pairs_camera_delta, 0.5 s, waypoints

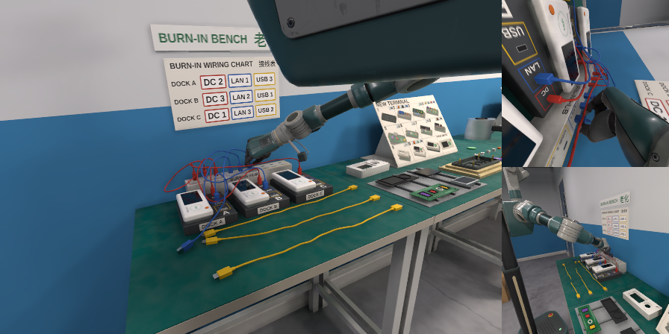R 4 -13 855, -31 47 83, -89 15 -42, 5, tips 14 35 124, 15 65 127, 6 45 63, -10 43 56, -21 41 51. Base. Camera 345, -7 -95 -31

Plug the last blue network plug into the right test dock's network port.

position x=-8 y=-29 z=-75 rotation rx=+1.8 ry=-8.7 rz=-9.1 grip=+7 thumb thumb_x=+1 thumb_y=-7 thumb_z=+1 index index_x=+0 index_y=+1 index_z=-1 middle middle_x=+0 middle_y=-2 middle_z=+9 ring ring_x=+0 ring_y=-3 ring_z=+8 little little_x=+0 little_y=-2 little_z=+7 | base forward=+0 left=+0 turn_left=+0.0
